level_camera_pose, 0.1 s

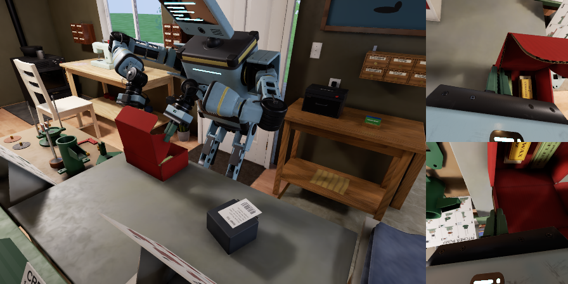R -371 436 955, -19 78 -59, 94 -3 -34, 2. L -173 436 815, -47 79 -40, -68 -2 74, 2. Base. Camera 1424, 1 48 88, 100 -2 0
R407609489481578441594497466002 L457609454453579460432498574002 B500500500

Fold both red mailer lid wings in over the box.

R409609488471579446588499452004 L456609455460579454423499564003
